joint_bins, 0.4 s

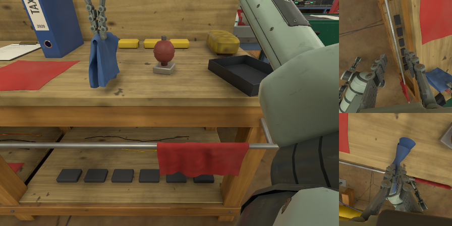R joints 125 37 -106 61 113 -104 68, 635 -287 1019, 6 4 -100, -69 -72 -7, 3. L joints 134 26 -117 69 -50 80 -98, 651 104 1047, 24 -24 -94, 66 -67 35, 44. Torso joints 230. Camera 130 -61 1107, 58 -58 -57, -70 -71 0

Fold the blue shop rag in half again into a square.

141 178 136 179 125 127 132 0 128 128 128 128 128 128 128 97 128
